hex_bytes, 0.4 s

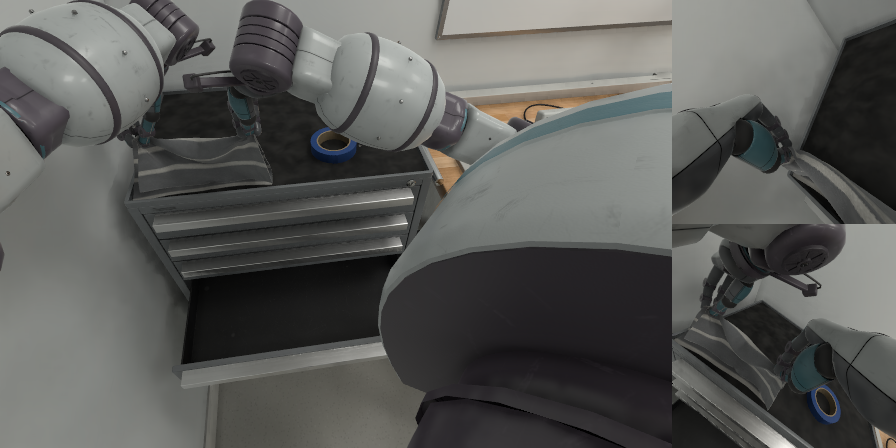R -168 410 578, -10 99 7, -33 -10 94, 0, tips 21 63 148, 34 65 154, 5 64 152. L -396 441 600, -15 96 -24, 90 3 -43, 0, tips 22 -53 151, 31 -71 155, 6 -67 153. Camera 1518, 0 77 64, 100 0 0

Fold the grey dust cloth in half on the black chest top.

81D8117C581384778AFFF80080080080080080080080080074582B7A97E873577CFFF800800800800800800800800800
